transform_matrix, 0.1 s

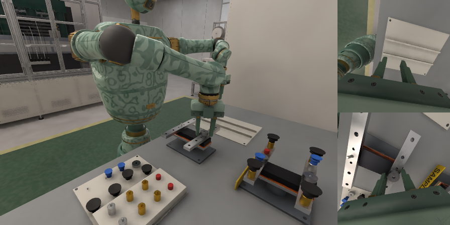R 489 -29 98, 0 0 -100, 78 63 0, 39. L 367 271 150, 0 0 -100, 100 1 0, 37. Base. Camera 754 -508 393, -63 67 -38, 72 69 2
right matrix: -0.630 0.777 0.002 0.489 0.777 0.630 0.004 -0.029 0.002 0.004 -1.000 0.098; gripper: 0.039
left matrix: -0.006 1.000 -0.002 0.367 1.000 0.006 0.004 0.271 0.004 -0.002 -1.000 0.150; gripper: 0.037
base: 0.000 0.000 0.000

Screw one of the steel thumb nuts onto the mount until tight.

right matrix: -0.922 0.386 -0.001 0.490 0.386 0.922 0.005 -0.029 0.003 0.005 -1.000 0.098
left matrix: -0.006 1.000 -0.002 0.367 1.000 0.006 0.005 0.271 0.005 -0.002 -1.000 0.150
